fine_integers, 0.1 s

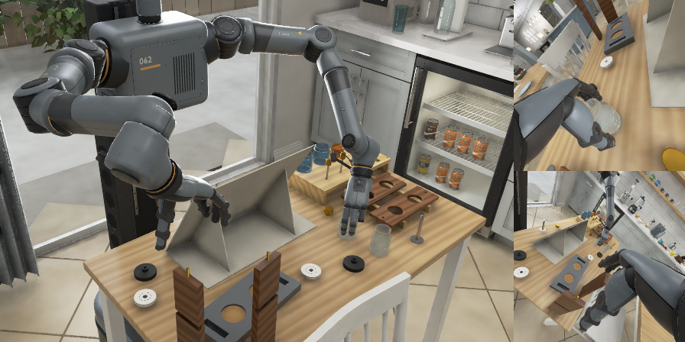R 638 -297 383, 0 0 -100, -14 99 0, 96, tips 17 -13 122, 29 106 123, 6 107 125, -18 107 121. L 536 332 50, -1 0 -100, -60 80 0, 74, tips 17 -2 123, 28 -93 125, 6 -92 124, -13 -40 67. Base. Camera 1259 -703 937, -64 58 -51, 66 75 3
63778,-29674,38313,2126,-31331,4,9600,1694,-1269,12195,2906,10602,12347,560,10698,12457,-1798,10692,12104,53609,33188,5047,9883,-29763,-26,7361,1689,-228,12345,2775,-9260,12492,560,-9216,12441,-1310,-4021,6685,0,0,0

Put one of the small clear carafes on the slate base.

63791,-29667,38327,2128,-31332,3,9600,1683,-1259,12197,2905,10594,12350,560,10686,12460,-1797,10676,12109,53600,33175,5044,9881,-29762,-26,6447,1689,-815,12346,2775,-8864,12493,560,-8724,12441,-1312,-4021,6696,0,0,-1
